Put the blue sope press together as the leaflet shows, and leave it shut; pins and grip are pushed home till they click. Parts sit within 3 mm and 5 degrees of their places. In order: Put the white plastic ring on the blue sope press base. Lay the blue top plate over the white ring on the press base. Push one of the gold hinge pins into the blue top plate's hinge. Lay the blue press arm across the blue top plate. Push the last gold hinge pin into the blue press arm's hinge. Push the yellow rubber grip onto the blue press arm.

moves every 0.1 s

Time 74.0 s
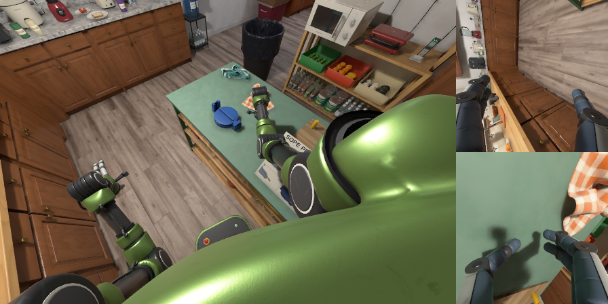C560 R559694424533585541511453588036t500473645i512526647m488526647e544632330 L365668313447558562537582456126t500575645i512426647m488426647e440656226

R571478516482488491500
R573476507483487494500
R574476499484487497500
R573477492486487500500
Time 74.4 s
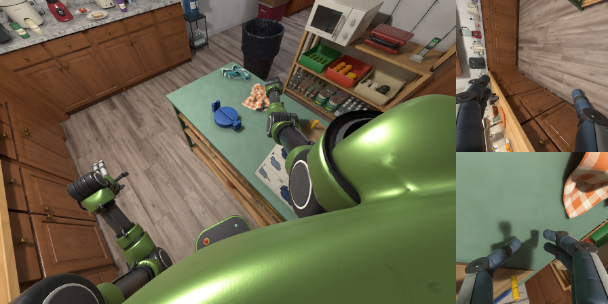C560 R581688429535589530496470595036t500473645i512526647m488526647e553616344 L365668313447557562537582456126t500575645i512426647m488426647e440656226

R573479486487487502500
R572481480489487503500
R572483476490487503500
R571484473491487504500
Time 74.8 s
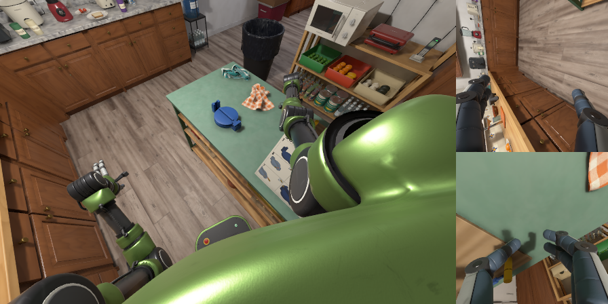C560 R604682424529593523483482597036t500473645i512526647m488526647e564610346 L365668313447557562537582456126t500575645i512426647m488426647e440656226

R570485470491487504500
R569485467492487505500
R568486464493487505500
R567487461493487505500
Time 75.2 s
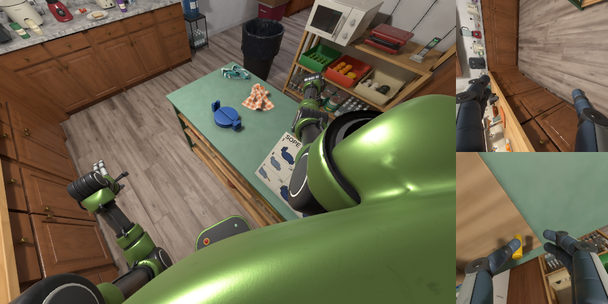C560 R625678415521596518470489595036t500473645i512526647m488526647e576610342 L365668313447557562537582456126t500575645i512426647m488426647e440656226

R565487459494487504500
R564487457494487504500
R563487456495487504500
R562487455495487504500
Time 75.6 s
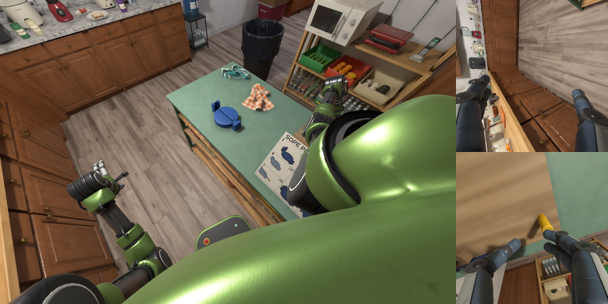C560 R645675403514598514457493590036t500473645i512526647m488526647e586611336 L365668313447557562537582456126t500575645i512426647m488426647e439656226

R561487453496487503500
R559487452496486503500
R559487450497485503500
R557488449497485503500
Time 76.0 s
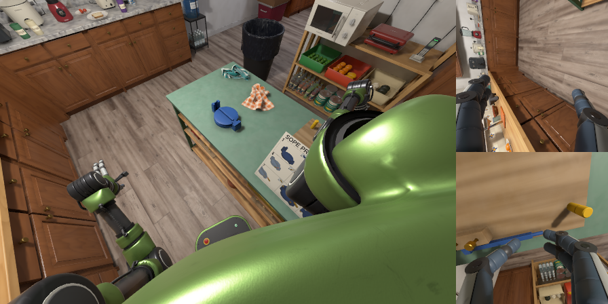C560 R666671387507599511443495582036t500473645i512526647m488526647e595612329 L365668313447557562537582456126t500575645i512426647m488426647e439656226

R557488448498484502500
R556489447498484502500
R555489446498483501500
R554490445499481501500
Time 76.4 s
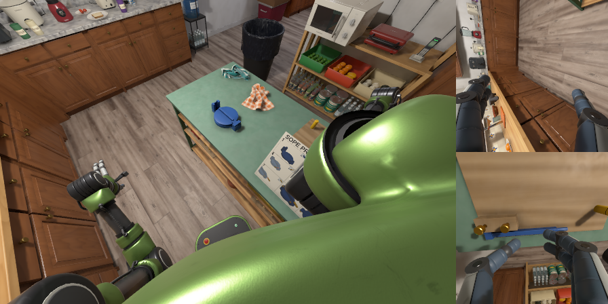C560 R683668371502599510430495571036t500473645i512526647m488526647e603612321 L364668313447557562537582456126t500575645i512426647m488426647e439656226

R553491445499479501500
R549494447500478501500
R543496452500477500500
R533500462501478500500
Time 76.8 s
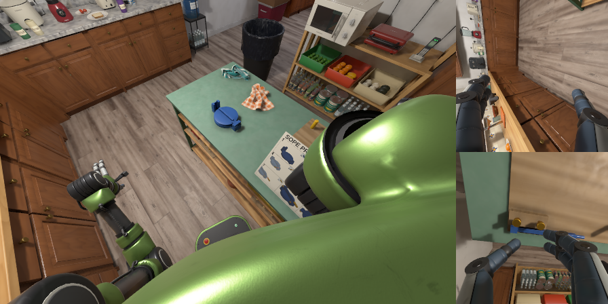C560 R698666356499600510415494552036t500473645i512526647m488526647e611612313 L364668313447557562537582456126t500575645i512426647m488426647e439656227

R523504474501481499500
R512511484501487499500
R505516492
R501515496
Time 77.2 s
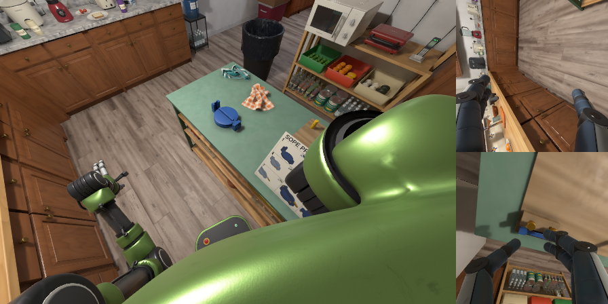C560 R702670351498599510408494540036t500473645i512526647m488526647e613613308 L364668313447557562537582456126t500575645i512426647m488426647e439656227

hold
hold
hold
hold
hold
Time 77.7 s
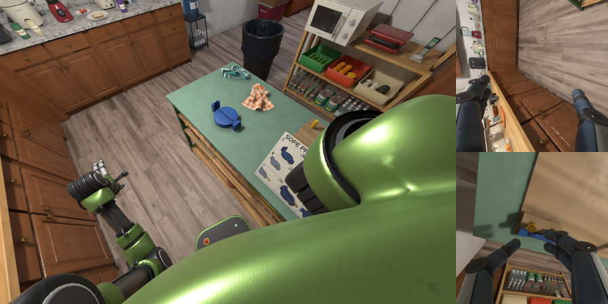C560 R702672351498599510408494540036t500473645i512526647m488526647e613613308 L364668313447557562537582456126t500575645i512426647m488426647e439656227

hold
hold
R499498499
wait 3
R498507498
R497515498
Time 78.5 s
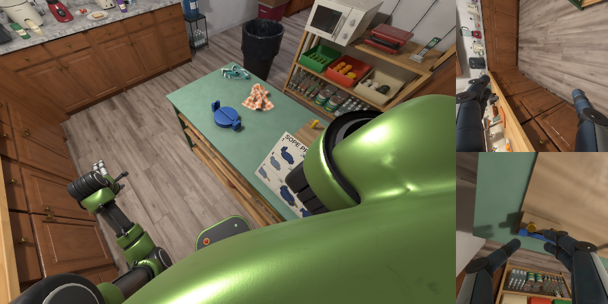C560 R702672351498599510408494540036t500473645i512526647m488526647e613613308 L364668313447557562537582456126t500575645i512426647m488426647e439656227

R497523498500499500500
R498525498
R498524498
R499521498501500500500
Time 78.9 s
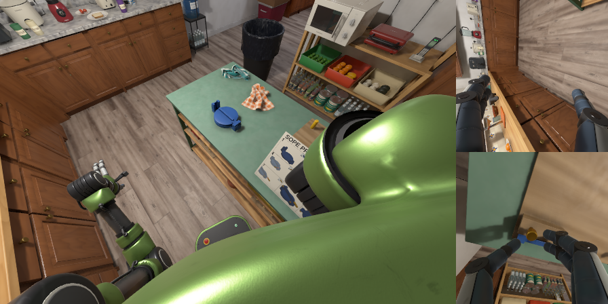C560 R701679351498599510408494539036t500473645i512526647m488526647e613613308 L364668313447557562537582456126t500575645i512426647m488426647e439656227

R499517499
R499514499
hold
R499504499500500500500
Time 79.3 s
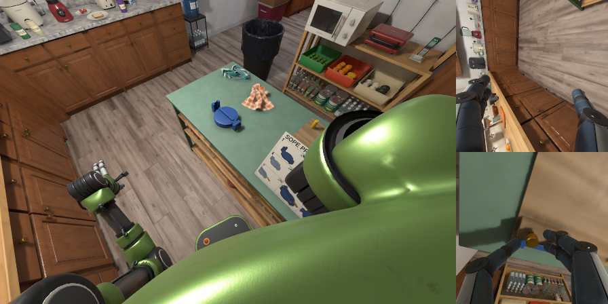C560 R701685351498599511408494539036t500473645i512526647m488526647e613612308 L364668313447557562537582456126t500575645i512426647m488426647e439656227

hold
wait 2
R499499498
Rt500504500i500496500m500496500
Rt500505500i500495500m500495500
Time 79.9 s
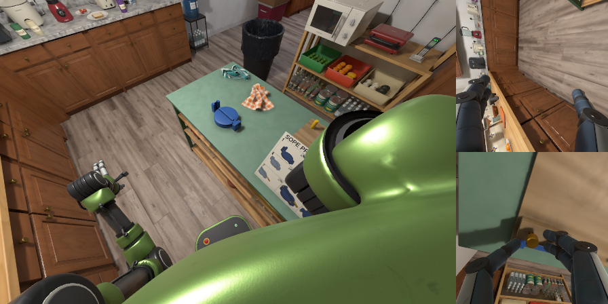C560 R701685351498599511408494539035t500473645i512526647m488526647e613612308 L364668313447557562537582456126t500575645i512426647m488426647e439656227

Ri500495500m500495500
Rt500505500i500495500m500495500
Rt500505500i500495500m500495500
Ri500495500m500495500
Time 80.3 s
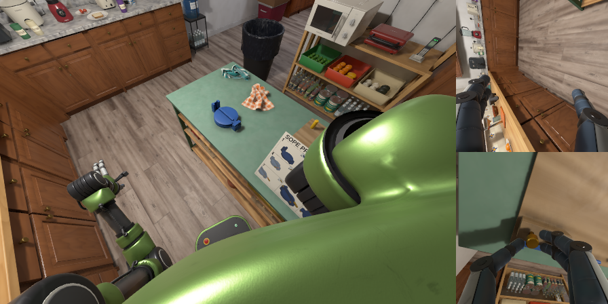C560 R701685351498599510408494539021t500480645i512519647m488519647e613612308 L364668313447557562537582456126t500575645i512426647m488426647e439656227

Rt500505500i500495500m500495500
Rt500504500i500495500m500495500
Rt500505500i500495500m500495500
Rt500501500i500499500m500499500
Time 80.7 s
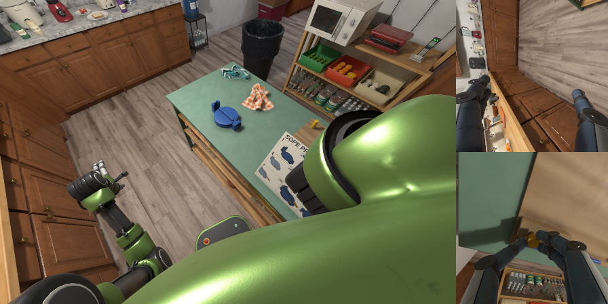C560 R701685351498599510408494539013t500484646i512515647m488515647e613612308 L364668313447557562537582456126t500575645i512426647m488426647e439656227

Rt500511495i500491496m500491496
Rt500522488i500483492m500483492
Rt500529483i500477488m500477488
Rt500527485m500478490
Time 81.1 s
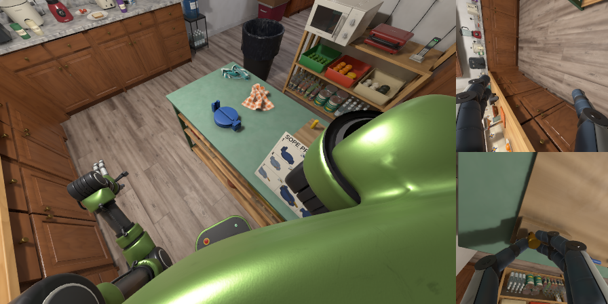C560 R701685351498599510408494539009t500487644i512514646m488513646e613612308 L364668313447557562537582456126t500575645i512426647m488426647e439656226

Ri500477489
Rt500525486m500478490
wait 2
R500489499
R500478499
R500469499
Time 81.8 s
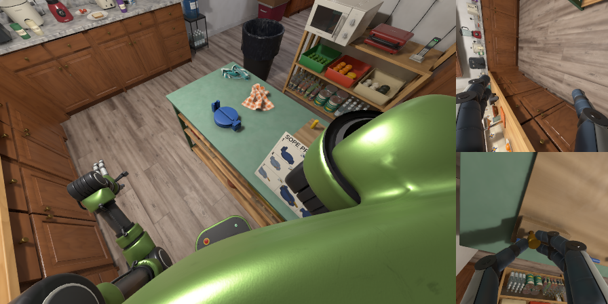C560 R701683351498599510408494539009t500487644i512514646m488513646e613613308 L364668313447557562537582456126t500575645i512426647m488426647e439656226

R498464499499499500500
R493464503493497500500
R484466509485493499500
R469468520477490499500
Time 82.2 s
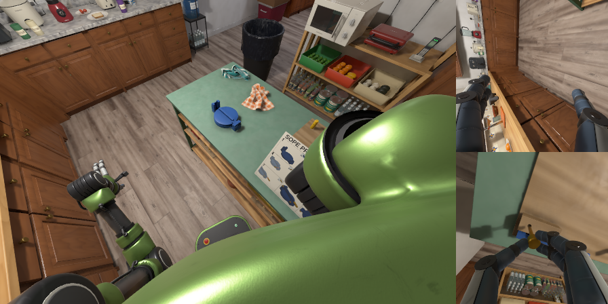C560 R700673352498600505407496537009t500487644i512513646m488513646e612613310 L364668313447557562537582456126t500575645i512426647m488426647e439656227

R455469531471488498500
R442473541470488498500
R433478547470487497500
R427484550473488497500
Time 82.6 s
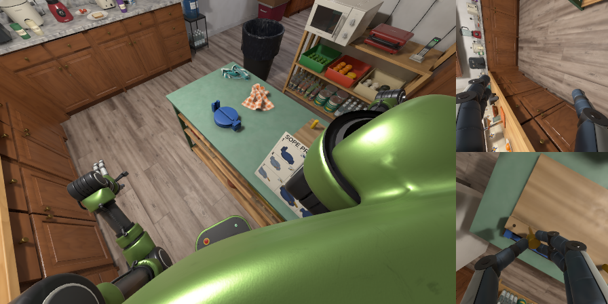C560 R687665360500598479404506526009t500487644i512513646m488513646e603612321 L364668313447557562537582456126t500575645i512426647m488426647e439656227

R424488550476488496500
R423491550479488495500
R422494548481488495500
R421497546483488494500
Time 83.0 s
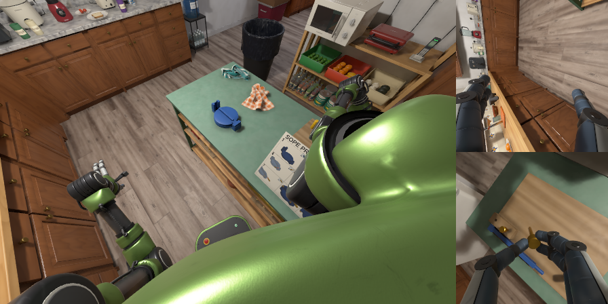C560 R662662377510588453402516508009t500487644i512513646m488513646e590611333 L364668313447557562537582456126t500575645i512426647m488426647e439656226

R420498544484488494500
R418500542486487493500
R417502539488487493500t500524487i500476488m500478489
R415504535489486493500
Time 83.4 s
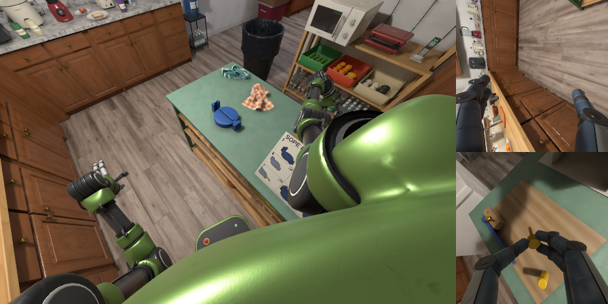C560 R641661389522579443403523494009t500487644i512513646m488513646e575610342 L365668313447557562537582456126t500575645i512426647m488426647e439656226

R414506531490485492500
R412509526491483492500
R412512522492482491500
R411515516493481491500
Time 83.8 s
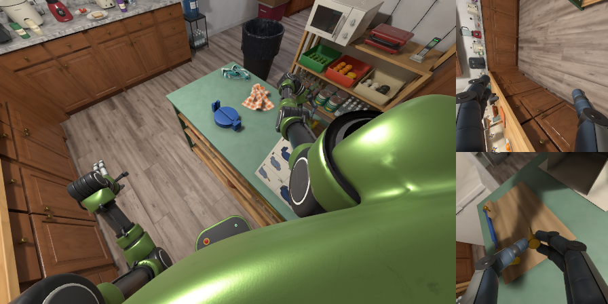C560 R612664400540569440408530473009t500487644i512513646m488513646e559612346 L365668313447557562537582456126t500575645i512426647m488426647e440656226

R410517512494480490500
R410519506495479491500
R410520503496478491500
R410521498497477491500
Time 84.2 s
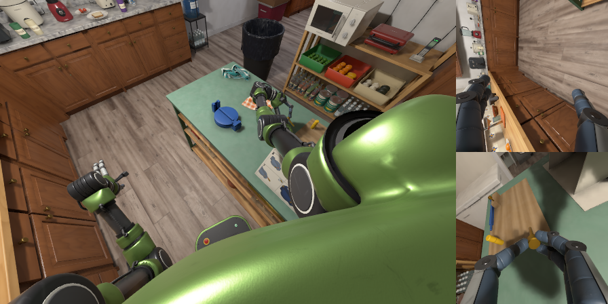C560 R585670404560560447420536452009t500487644i512513646m488513646e542619342 L365668313447558562537582456126t500575645i512426647m488426647e440656226

R411521495497476491500
R411522491497475491500
R412522488497474491500
R412522485497472492500
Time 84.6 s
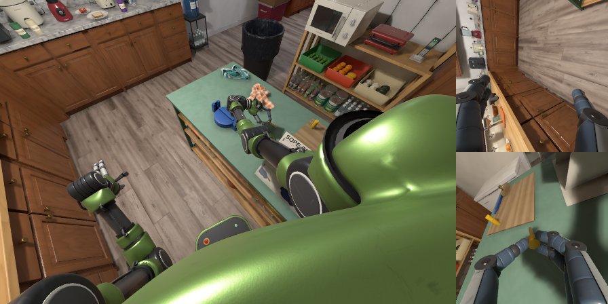C560 R561676404575553461437541434009t500487644i512513646m488513646e527627333 L365668313447558562537582456126t500575645i512426647m488426647e440656226

R412522483497471492500
R413521481496470491500
R414521479496469491500
R415521477495468490500
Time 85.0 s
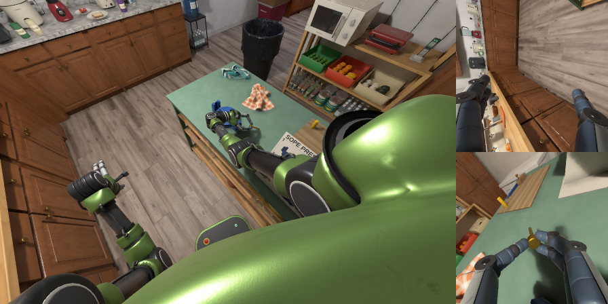C560 R531683399589543488468543416009t500487644i512513646m488513646e515633321 L365668313447558562537582456126t500575645i512426647m488426647e440656226

R417521476494466489500
R421519476494465488500
R426518476494465487500
R435516480494466485500
